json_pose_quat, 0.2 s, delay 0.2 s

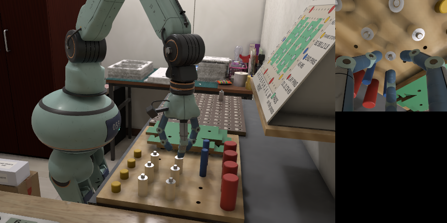R 405 -346 970, 0 0 -100, -31 95 0, 36, tips 0 -26 146, 23 13 146, -23 13 146. Base. Camera 500 -1054 1311, -17 93 -32, 98 19 3
{"arm": {"position": [0.405, -0.346, 0.970], "rotation": [0.001, -0.159, 0.987, 0.001], "gripper": 0.036, "thumb": [0.000, -0.026, 0.146], "index": [0.023, 0.013, 0.146], "middle": [-0.023, 0.013, 0.146]}, "base": [0.000, 0.000, 0.000]}

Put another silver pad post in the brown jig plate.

{"arm": {"position": [0.404, -0.347, 0.959], "rotation": [0.002, -0.159, 0.987, 0.000], "middle": [-0.023, 0.014, 0.146]}}
